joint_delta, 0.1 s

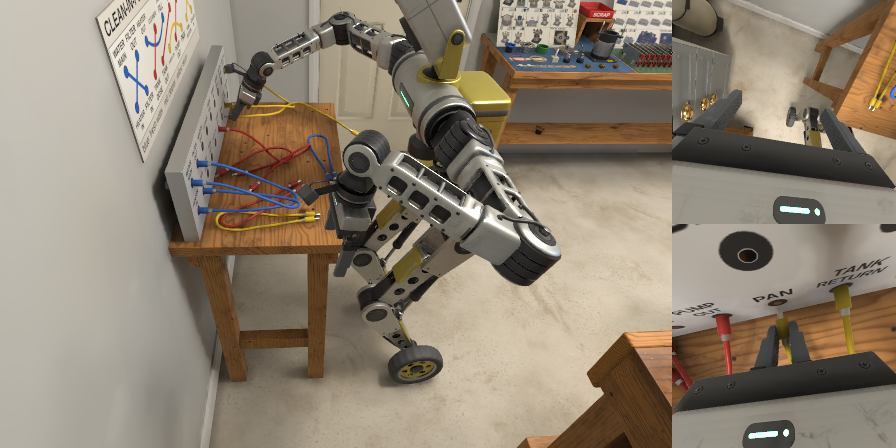R joints 91 67 -107 88 72 -47 36, 559 -415 850, 52 -5 -85, -8 -100 0, 16. L joints 117 91 -94 124 -83 100 -146, 337 380 1012, 20 0 -98, 0 -100 0, 110. Torso joints 355. Base. Camera 442 920 1590, -14 -71 -69, -99 15 4

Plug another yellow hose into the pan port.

R499490503485508501492485
